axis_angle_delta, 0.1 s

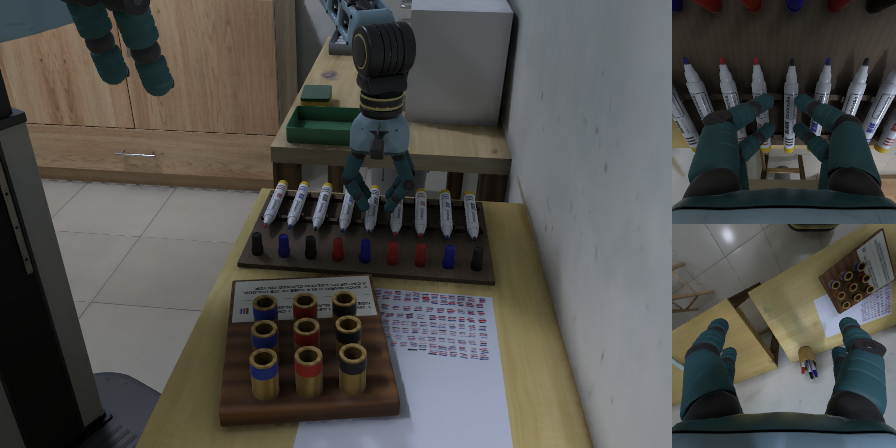R 535 -220 1138, 0 0 -100, 0 100 0, 112, tips 19 -66 131, 19 66 131, -19 66 131, -19 -66 131. L 430 333 803, 0 0 -100, -90 -44 0, 21, tips 19 18 131, 19 -18 131, -19 -18 131, -19 19 131. Base. Camera 822 -383 1241, -47 72 -51, 84 55 0

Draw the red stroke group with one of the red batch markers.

right position: 0.0 0.0 0.0
left position: 2.2 1.2 0.6; rotation: 0.04 1.00 -0.09 0.2; gripper: 2.2; thumb: 0.0 0.1 0.0; index: 0.0 -0.1 0.0; middle: 0.0 -0.1 0.0; ring: 0.0 0.0 0.0
base: 0.0 0.0 0.0
